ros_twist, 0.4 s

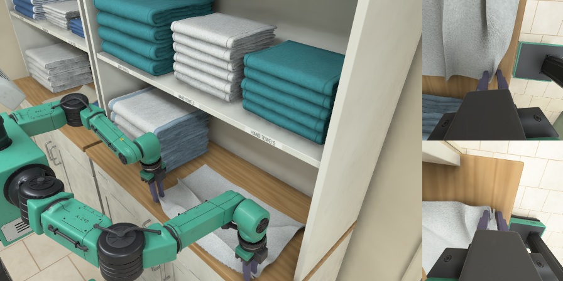R 425 -543 14, 8 0 -100, -100 -3 -8, 18. L 426 -122 15, 9 1 -100, -98 -17 -9, 18. Camera -37 -865 810, 58 60 -55, 72 -69 0

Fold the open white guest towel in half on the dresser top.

right_twist: {linear: {x: 0.039, y: 0.001, z: 0.005}, angular: {x: -0.01, y: 0.34, z: 0.00}}
right_gripper: {position: 0.003}
left_twist: {linear: {x: 0.040, y: 0.007, z: 0.005}, angular: {x: -0.06, y: 0.33, z: 0.00}}
left_gripper: {position: 0.004}
